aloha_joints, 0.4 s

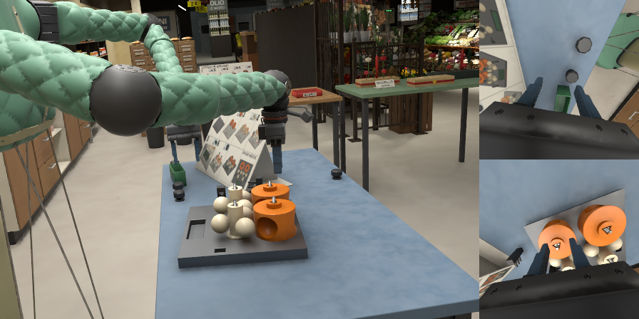R joints 73 20 -88 88 -107 85 -113, 795 58 988, 0 0 -100, 1 -100 0, 39. L joints 86 74 -123 133 61 -65 -4, 470 360 934, 0 0 -100, -95 -32 0, 62. Torso joints 858. Base. Camera 870 -1137 1354, -14 95 -27, 99 12 -8
[1.495, 1.284, -2.141, 2.327, 1.068, -1.133, -0.078, 0.57, 1.267, 0.351, -1.535, 1.536, -1.862, 1.489, -1.964, 0.36, 0.858, 0.000, 0.000, 0.000]

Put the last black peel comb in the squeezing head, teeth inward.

[1.468, 1.494, -2.146, 2.347, 1.042, -1.109, -0.196, 0.57, 1.254, 0.220, -1.554, 1.498, -1.882, 1.491, -1.869, 0.36, 0.859, 0.000, 0.000, 0.000]
